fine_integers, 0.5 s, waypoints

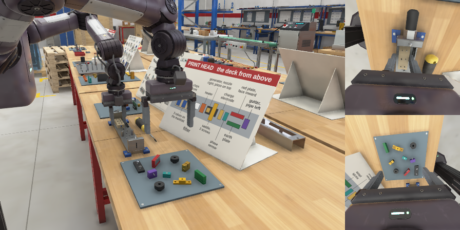R 473 -365 1057, 0 0 -100, -100 0 0, 110. L 413 50 930, -1 0 -100, 100 1 -1, 35. Base. Camera 230 -995 1329, 35 87 -34, 93 -37 0
47294,-36502,105717,-22235,22179,15,11000,41265,4967,92984,-22104,-22251,43,3538,0,0,0

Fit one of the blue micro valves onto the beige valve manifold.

47419,-36510,105668,-22235,22181,21,11000,42090,6395,97433,-21686,-22635,40,3904,5,-6,-4
